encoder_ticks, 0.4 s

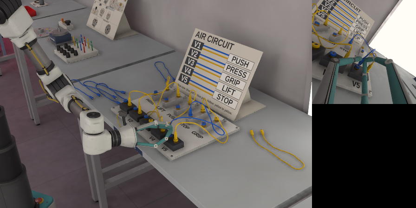R joints 19 9 121 99 60 -87 1, 144 -769 73, 77 -62 -15, -62 -78 8, 4, tips 0 -13 198, 5 5 197, -3 5 197. Torso joints 519. Base. Camera -1042 -1351 902, 78 41 -48, 43 -90 -7
2270,2150,3429,3169,2732,1053,2057,4,0,-13,198,5,5,197,-3,5,197,519,0,0,2048

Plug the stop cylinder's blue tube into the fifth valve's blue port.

2264,2149,3433,3151,2737,1060,2043,27,0,13,188,-22,-13,181,22,-14,182,519,0,0,2048
